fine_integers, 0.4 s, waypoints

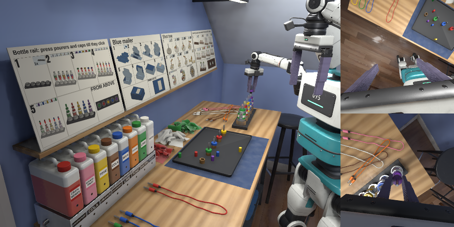R 65 -815 1054, 2 -9 -100, -98 -19 0, 30. L 331 173 1337, 0 0 -100, 0 -100 0, 128. Base. Camera 886 967 1548, -11 -93 -34, -99 12 0
6488,-81521,105445,23797,-19622,1025,3026,33052,17270,133748,31402,16,1,12800,0,0,0

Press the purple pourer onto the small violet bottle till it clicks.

6490,-81526,104348,23800,-19622,1027,2051,33057,17270,133745,31403,17,1,12800,-26,-6,-3
